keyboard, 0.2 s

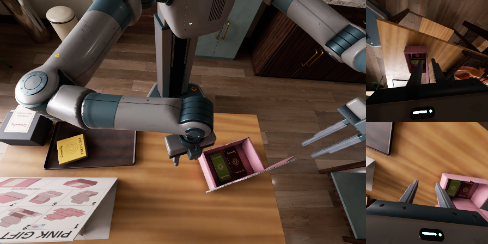R 68 555 131, 4 99 -10, 95 0 32, 58. L 448 449 149, -37 90 -21, 48 0 -88, 30. Base. Camera 1482, 10 90 44, 99 -11 0

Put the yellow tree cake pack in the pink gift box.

R> a35 w7
